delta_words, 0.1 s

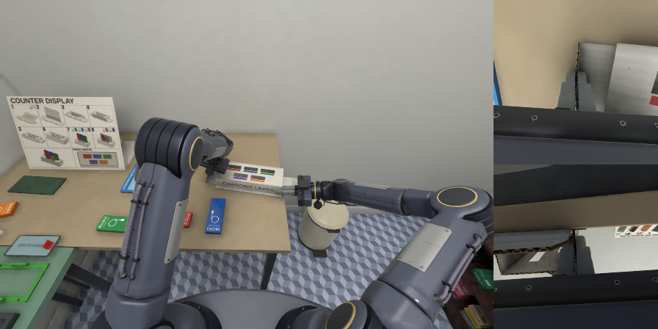R 121 640 457, -96 24 17, -18 1 -98, 2. L -156 641 551, -31 91 26, 92 36 -15, 2. Base. Head 2 47. Camera 1467, 0 73 68, 100 0 0

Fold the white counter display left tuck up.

R left 1 down 2 tipaway 0 close 2 L right 3 down 1 near 1 tipnear 1 ccw 1 tipleft 2 close 2 B500500500
